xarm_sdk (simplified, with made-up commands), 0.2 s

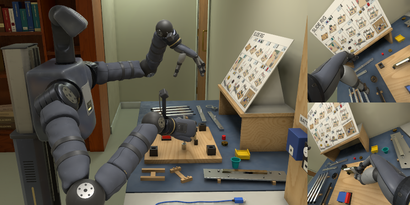R 488 -77 935, 8 90 -42, 98 -14 -12, 0, tips 15 37 125, 25 49 125, 6 55 125, -10 43 56, -22 42 51. L 532 163 1080, 0 0 -100, -100 0 0, 96, tips 15 12 123, 21 -106 124, 4 -106 125, -13 -107 122, -28 -104 102. Base. Camera 362 -1112 1362, 1 95 -30, 100 -2 -2
right.set_servo_cartesian([487.7, -77.2, 935.3, -163.8, -63.9, 67.3])
right.set_gripper_position(0)
right.move_thumb(14.9, 37.3, 124.6)
right.move_index(25.0, 49.2, 125.4)
right.move_middle(5.7, 54.7, 125.0)
right.move_ring(-10.0, 43.0, 55.7)
right.move_little(-21.6, 41.6, 51.2)
left.set_servo_cartesian([531.6, 163.5, 1080.2, 180.0, 0.0, -90.0])
left.set_gripper_position(850)
left.move_thumb(15.0, 12.0, 123.1)
left.move_index(21.1, -105.6, 124.2)
left.move_middle(4.0, -106.2, 125.3)
left.move_ring(-12.6, -106.9, 121.5)
left.move_little(-28.1, -104.4, 102.2)
base.move(0.0, 0.0, 0.0)

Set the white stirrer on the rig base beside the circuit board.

right.set_servo_cartesian([487.4, -76.3, 932.6, -163.8, -63.9, 67.3])
right.move_thumb(19.5, 63.9, 112.7)
right.move_index(21.4, 40.0, 121.9)
right.move_middle(5.2, 45.8, 120.7)
right.move_ring(-10.2, 42.6, 55.9)
right.move_little(-20.9, 40.7, 52.0)
left.set_servo_cartesian([531.7, 163.6, 1080.2, 180.0, 0.0, -90.0])
